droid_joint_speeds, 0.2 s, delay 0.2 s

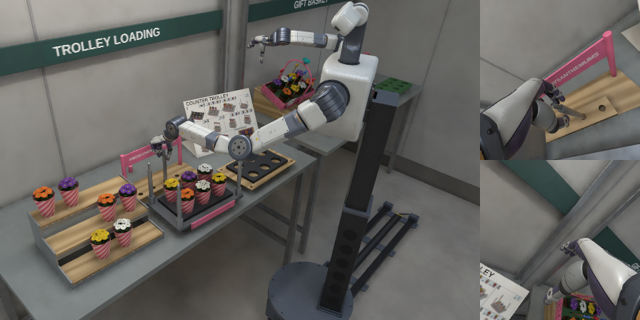R joints 88 82 -82 114 -145 69 -109, 579 -480 485, 37 -21 -91, 78 -45 43, 96, tips 15 -12 123, 21 106 124, 4 106 125, -13 107 122, -28 104 102. L joints 49 15 -30 50 35 -55 -5, 743 199 176, 0 0 -100, -96 28 0, 30, tips 15 -24 124, 23 -70 126, 6 -70 125, -10 -41 66, -21 -39 59. Torso joints 932. Base. Camera -88 1512 1132, 29 -80 -53, -93 -37 6

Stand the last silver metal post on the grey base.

[0.00, 0.00, 0.00, 0.00, 0.00, 0.00, 0.00, 0.00, 0.000, 0.000, 0.000, 0.000, 0.000, 0.000, 0.000, 0.000, 0.000, 0.000, 0.000, 0.000, 0.000, 0.000, 0.000, 0.00, 0.00, 0.00, -0.01, 0.00, 0.00, 0.00, 0.71, 0.000, -0.010, 0.000, 0.000, 0.018, 0.004, 0.003, 0.012, 0.000, 0.000, 0.000, 0.000, 0.000, 0.000, 0.000, 0.000, 0.000, 0.000, 0.00]
